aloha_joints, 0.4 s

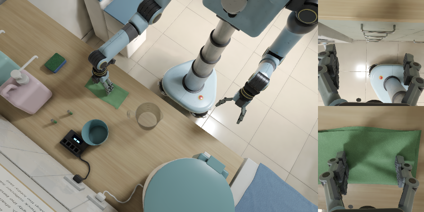R joints 49 10 35 11 -74 -13, 642 -341 909, 18 4 -98, 7 -100 -3, 81. L joints -8 8 131 6 -95 5, 393 261 1007, 47 0 -88, -1 -100 0, 104. Torso joints 600. Camera 860 88 2027, -27 -11 -96, -59 80 8
[-0.133, 0.134, 2.293, 0.112, -1.662, 0.081, 1.00, 0.848, 0.177, 0.607, 0.190, -1.289, -0.232, 0.77, 0.600]

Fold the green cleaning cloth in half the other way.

[-0.133, 0.135, 2.293, 0.112, -1.662, 0.081, 1.00, 0.804, 0.158, 0.687, 0.116, -1.335, 0.139, 0.77, 0.600]
